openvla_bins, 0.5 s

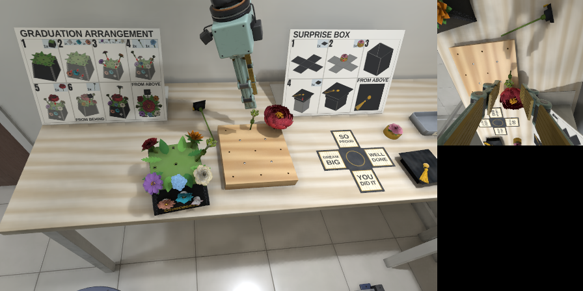R 94 -151 732, 27 62 73, 15 -78 61, 51. Base. Camera 671, 6 -60 -80

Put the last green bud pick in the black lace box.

137 148 151 128 128 128 73 128 128 128
